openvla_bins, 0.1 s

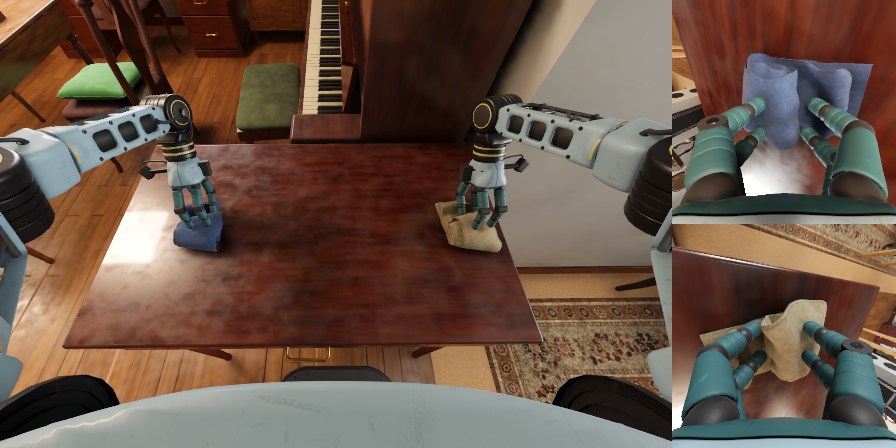R 322 -18 639, 7 87 48, 12 47 -87, 41, tips 19 -30 133, 19 27 132, -19 29 132, -19 -28 132. L -309 -20 641, 8 87 48, -12 -47 88, 43, tips 19 33 132, 19 -27 132, -19 -28 132, -19 27 132. Base. Head 0 58. Camera 703, 0 -53 -85

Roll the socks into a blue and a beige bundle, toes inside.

128 124 122 142 131 131 165 128 128 128 128 126 128 128 127 128 128 129 128 128 124 122 141 128 131 167 128 127 128 128 130 129 128 129 128 128 127 129 128 128 128 128 128
